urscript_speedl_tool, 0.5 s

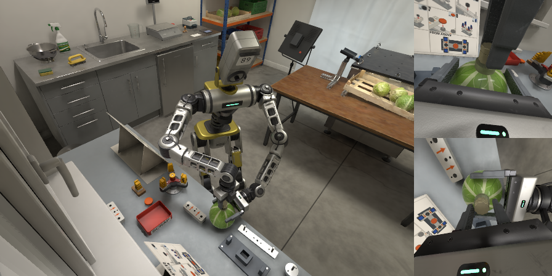R 116 888 585, 0 100 0, 77 0 64, 42. L 104 940 578, -87 14 -48, -48 0 88, 102. Base. Camera 1041, 3 65 76, 100 -4 0

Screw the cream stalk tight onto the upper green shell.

speedl(in_tool([0.001, 0.000, 0.000, 0.00, 0.00, 0.37]), a=5) # right
rq_move(251) # right
speedl(in_tool([0.000, 0.000, 0.000, 0.00, 0.00, 0.00]), a=5) # left
rq_move(24) # left
set_base([0.000, 0.000, 0.000])
